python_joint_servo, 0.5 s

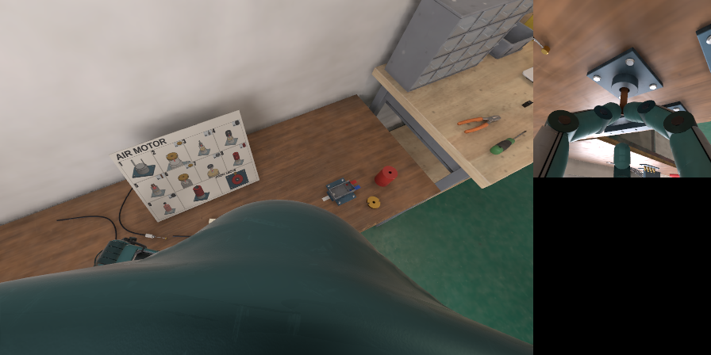R joints -86 14 79 9 -54 -142, 24 469 52, -52 12 -85, -50 -85 18, 28, tips 0 -10 152, 9 5 153, -39 23 153. Torso joints 727. Base. Camera 91 9 840, 44 6 -90, 14 -99 0
arm.servo_j([-1.496, 0.250, 1.384, 0.152, -0.949, -2.485])
arm.gripper.move(0.028)
arm.move_thumb(0.000, -0.010, 0.152)
arm.move_index(0.009, 0.005, 0.153)
arm.move_middle(-0.039, 0.023, 0.153)
torso.move(0.727)
base.move(0.000, 0.000, 0.000)

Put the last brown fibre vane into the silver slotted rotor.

arm.servo_j([-1.496, 0.253, 1.366, 0.153, -0.934, -2.487])
arm.move_middle(-0.040, 0.023, 0.153)
